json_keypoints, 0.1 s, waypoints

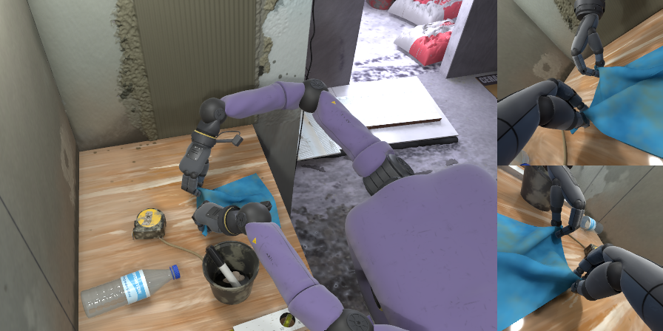R 597 -398 32, 9 9 -99, 69 71 13, 0, tips 16 36 106, 26 51 106, 7 51 106. L 591 -268 31, 18 -19 -96, -64 72 -27, 0, tips 17 -36 107, 26 -50 108, 7 -50 108. Camera 668 429 933, -17 -69 -71, -97 24 0
{"right": {"points": [585.9, -408.9, 150.8, 590.0, -404.9, 30.5, 603.9, -390.7, 33.1], "thumb": [16.1, 36.4, 105.5], "index": [26.3, 50.7, 106.1], "middle": [7.2, 50.7, 106.1]}, "left": {"points": [569.5, -244.8, 147.2, 584.8, -261.0, 28.8, 597.6, -275.4, 34.2], "thumb": [16.9, -36.2, 106.7], "index": [26.3, -49.9, 107.8], "middle": [7.2, -49.9, 107.8]}}

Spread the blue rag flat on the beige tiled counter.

{"right": {"points": [585.5, -409.4, 151.0, 571.2, -424.0, 27.2, 621.9, -372.5, 36.8], "thumb": [17.0, 3.1, 105.9], "index": [26.3, 77.4, 106.5], "middle": [7.2, 73.4, 107.0]}, "left": {"points": [569.8, -245.0, 147.3, 567.7, -242.4, 22.0, 614.3, -294.5, 41.1], "thumb": [16.9, -3.8, 105.4], "index": [26.3, -75.9, 106.2], "middle": [7.2, -76.0, 106.2]}}
